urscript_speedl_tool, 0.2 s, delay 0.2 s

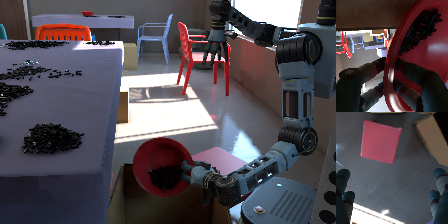R 219 255 1338, 0 100 0, -62 0 -78, 112, tips 19 -66 131, 19 66 131, -19 66 131, -19 -66 131. L 85 552 923, -46 20 87, -89 -13 -44, 0, tips 18 4 129, 19 -8 130, -19 -6 129, -19 6 130. Camera 1088, 1 35 94, 100 -3 0

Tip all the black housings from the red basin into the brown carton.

speedl(in_tool([0.000, 0.000, 0.000, 0.00, 0.00, 0.00]), a=5) # right
rq_move(0) # right
set_thumb([0.000, 0.000, 0.000]) # right
set_index([0.000, 0.000, 0.000]) # right
set_middle([0.000, 0.000, 0.000]) # right
set_ring([0.000, 0.000, 0.000]) # right
speedl(in_tool([-0.054, 0.016, -0.024, 0.04, -0.47, -0.53]), a=5) # left
rq_move(255) # left
set_thumb([0.000, 0.000, 0.000]) # left
set_index([0.000, 0.000, 0.000]) # left
set_middle([0.000, 0.000, 0.000]) # left
set_ring([0.000, 0.000, 0.000]) # left
